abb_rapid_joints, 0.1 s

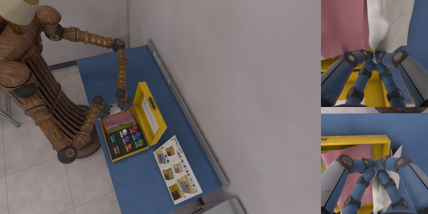R joints 53 67 -116 131 58 -82 11, 430 -113 895, -2 10 -100, 30 95 9, 13, tips 0 -12 176, 11 1 176, 1 20 175, -11 0 176. L joints 19 73 -104 98 64 -88 67, 612 -13 901, 10 17 -98, -95 31 -5, 2, tips 0 13 180, 13 -3 181, -1 -9 180, -14 -2 180. Torso joints 434. Base. Camera 793 -830 2392, 6 50 -86, 99 7 11
T_ROB_R: MoveAbsJ [53.3,67.4,-115.9,130.9,57.9,-81.6,11.2], vmax, fine, tool0;
T_ROB_R: g_MoveTo 12.5;
T_ROB_R: Set_thumb [0.0,-12.1,176.4];
T_ROB_R: Set_index [11.4,0.8,175.8];
T_ROB_R: Set_middle [0.6,20.1,175.3];
T_ROB_R: Set_ring [-10.7,0.2,175.8];
T_ROB_L: MoveAbsJ [18.6,73.0,-104.1,98.4,63.6,-88.0,66.7], vmax, fine, tool0;
T_ROB_L: g_MoveTo 2.5;
T_ROB_L: Set_thumb [0.0,12.9,180.5];
T_ROB_L: Set_index [12.8,-2.6,180.9];
T_ROB_L: Set_middle [-0.6,-9.1,180.5];
T_ROB_L: Set_ring [-13.9,-1.5,180.5];
Set_torso [434.2];
Set_base [0.0,0.0,0.0];

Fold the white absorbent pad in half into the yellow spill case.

T_ROB_R: MoveAbsJ [55.5,68.1,-116.3,128.8,59.8,-79.6,7.2], vmax, fine, tool0;
T_ROB_R: g_MoveTo 9.1;
T_ROB_R: Set_thumb [0.0,-10.3,175.6];
T_ROB_R: Set_index [8.4,-0.2,174.2];
T_ROB_R: Set_middle [0.2,18.7,174.6];
T_ROB_R: Set_ring [-8.2,-0.2,174.3];
T_ROB_L: MoveAbsJ [15.3,72.9,-103.8,93.7,64.7,-87.2,65.3], vmax, fine, tool0;
T_ROB_L: g_MoveTo 0.0;
T_ROB_L: Set_thumb [0.0,3.3,175.5];
T_ROB_L: Set_index [-1.5,-0.3,173.3];
T_ROB_L: Set_middle [-0.4,4.5,172.4];
T_ROB_L: Set_ring [-0.1,0.0,172.9];
